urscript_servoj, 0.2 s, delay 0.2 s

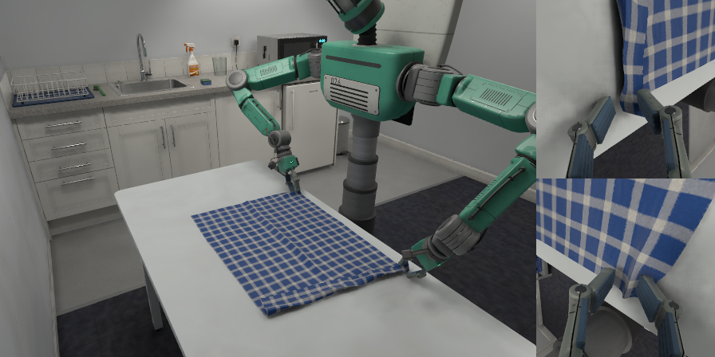R joints 77 36 51 124 -143 -29 113, 281 -83 23, 0 54 -84, -1 -84 -54, 27. L joints 98 87 34 100 -52 -45 -19, 285 500 22, -1 -54 -84, 0 -84 54, 27. Torso joints 373. Base. Camera 1056 1046 715, -45 -78 -43, -86 50 -1
servoj([1.3449, 0.6347, 0.8954, 2.1726, -2.5001, -0.5130, 1.9760]) # right
rq_move(196) # right
servoj([1.7149, 1.5252, 0.6007, 1.7456, -0.9117, -0.7769, -0.3322]) # left
rq_move(195) # left
set_torso([0.373])
set_base([0.000, 0.000, 0.0000])

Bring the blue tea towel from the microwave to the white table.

servoj([1.4232, 0.5538, 0.8597, 2.1970, -2.3867, -0.6803, 1.9936]) # right
rq_move(189) # right
servoj([1.7749, 1.5665, 0.6072, 1.8269, -1.2637, -0.7886, -0.0394]) # left
rq_move(189) # left
set_base([0.000, 0.000, -0.0001])
